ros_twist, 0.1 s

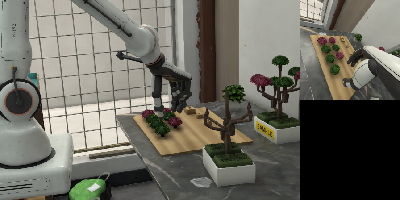R 517 200 114, 1 -2 -100, 75 66 0, 60, tips 21 26 177, 34 107 178, 9 107 178, -14 57 94, -30 55 84. Base. Camera 289 -1169 544, 11 96 -27, 99 -13 -6

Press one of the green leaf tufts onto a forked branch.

twist: {linear: {x: -0.059, y: 0.117, z: -0.087}, angular: {x: 0.03, y: 0.03, z: 0.08}}
gripper: {position: 0.061}
thumb: {thumb_x: 0.000, thumb_y: 0.000, thumb_z: 0.000}
index: {index_x: 0.000, index_y: 0.000, index_z: 0.000}
middle: {middle_x: 0.000, middle_y: 0.000, middle_z: 0.000}
ring: {ring_x: 0.000, ring_y: 0.000, ring_z: 0.000}
little: {little_x: 0.000, little_y: 0.000, little_z: 0.000}
cmd_vel: {linear: {x: 0.000, y: 0.000}, angular: {z: 0.00}}
